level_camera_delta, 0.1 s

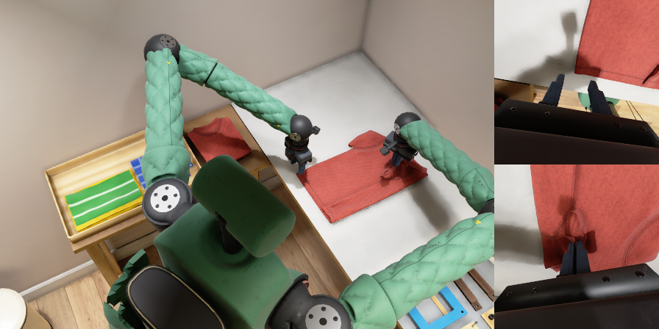R 479 1554 1087, 1 100 -1, -73 1 69, 3. L 126 1560 1084, 1 100 -4, 47 -4 -88, 44. Base. Camera 1620, -3 82 57, 100 4 0

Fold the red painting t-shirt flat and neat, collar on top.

R497499508497511498499 L500500500 B500500500
